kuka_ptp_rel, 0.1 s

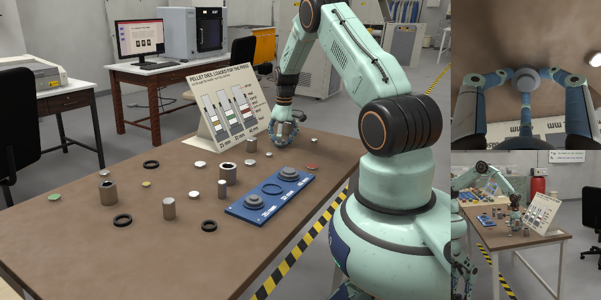R joints 74 47 86 10 45 -95, 138 -554 19, 0 0 -100, 97 25 0, 48, tips 0 -32 145, 28 16 145, -27 16 145. Torso joints 282. Base. Camera 311 693 511, 3 -92 -39, -100 -3 0

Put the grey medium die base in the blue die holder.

GRIP(39.9)
SET_thumb({thumb_x 0.0, thumb_y 6.9, thumb_z -2.7})
SET_index({index_x -11.4, index_y -6.3, index_z -2.9})
SET_middle({middle_x 11.2, middle_y -7.1, middle_z -3.9})
